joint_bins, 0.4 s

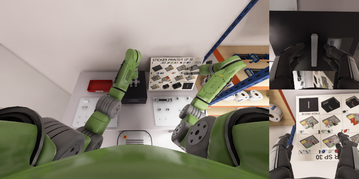R joints 39 11 36 84 156 128 16, 563 -470 224, 57 0 -82, 0 100 0, 126, tips 18 -74 147, 18 74 147, -18 74 147, -18 -74 147. L joints -23 3 70 38 124 143 -33, 522 9 146, 0 0 -100, 100 0 0, 52, tips 18 34 147, 18 -34 147, -18 -34 147, -18 35 146. Torso joints 773. Base. Head 0 60. Camera 101 -2 753, 50 0 -87, 0 -100 0

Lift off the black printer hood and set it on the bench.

128 128 128 128 128 128 128 255 128 128 128 128 128 128 128 128 128 128 128 128 128 129 127 128 128 128 128 86 128 124 128 128 132 128 128 132 128 128 124 128 128 128 128 128 128 128
